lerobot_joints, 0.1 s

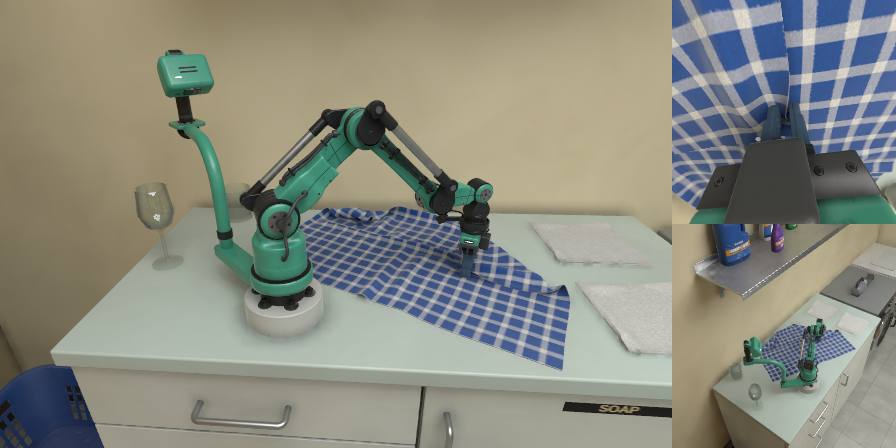R joints 23 49 135 0 90 44, 361 -153 15, -1 0 -100, -92 -39 1, 11. Camera -315 -536 484, 57 69 -44, 77 -64 -2
{"j1.pos": 22.8, "j2.pos": 49.3, "j3.pos": 134.8, "j4.pos": -0.4, "j5.pos": 90.4, "j6.pos": 44.1, "grip.pos": 14}

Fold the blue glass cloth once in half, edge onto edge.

{"j1.pos": 22.3, "j2.pos": 49.9, "j3.pos": 134.1, "j4.pos": -0.3, "j5.pos": 90.4, "j6.pos": 44.6, "grip.pos": 8}
